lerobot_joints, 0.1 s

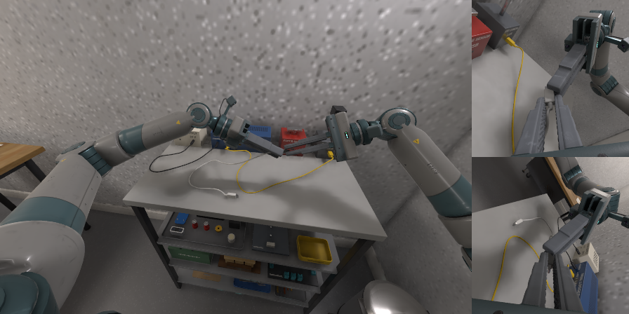R joints 66 27 -45 93 -67 73 -93, 612 25 148, -16 90 -40, 57 42 71, 10. L joints 72 50 -63 112 -67 45 20, 600 58 138, 15 -91 -40, -57 -41 72, 15. Torso joints 562. Base. Head 20 36. Camera 138 30 452, 76 27 -60, 33 -94 0
{"right_j1.pos": 65.8, "right_j2.pos": 27.0, "right_j3.pos": -45.0, "right_j4.pos": 92.7, "right_j5.pos": -66.9, "right_j6.pos": 73.3, "right_j7.pos": -93.4, "right_grip.pos": 8, "left_j1.pos": 72.3, "left_j2.pos": 50.0, "left_j3.pos": -62.8, "left_j4.pos": 111.7, "left_j5.pos": -66.6, "left_j6.pos": 45.4, "left_j7.pos": 20.3, "left_grip.pos": 12, "t1.pos": 562.3, "forward.pos": 0.0, "left.pos": 0.0, "turn_left.pos": 0.0, "pan.pos": 19.5, "tilt.pos": 36.4}

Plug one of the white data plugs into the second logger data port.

{"right_j1.pos": 65.8, "right_j2.pos": 27.0, "right_j3.pos": -44.9, "right_j4.pos": 92.7, "right_j5.pos": -66.9, "right_j6.pos": 73.3, "right_j7.pos": -93.4, "right_grip.pos": 0, "left_j1.pos": 72.3, "left_j2.pos": 50.0, "left_j3.pos": -62.8, "left_j4.pos": 111.7, "left_j5.pos": -66.6, "left_j6.pos": 45.4, "left_j7.pos": 20.3, "left_grip.pos": 0, "t1.pos": 562.3, "forward.pos": 0.0, "left.pos": -0.1, "turn_left.pos": 0.0, "pan.pos": 19.5, "tilt.pos": 36.4}
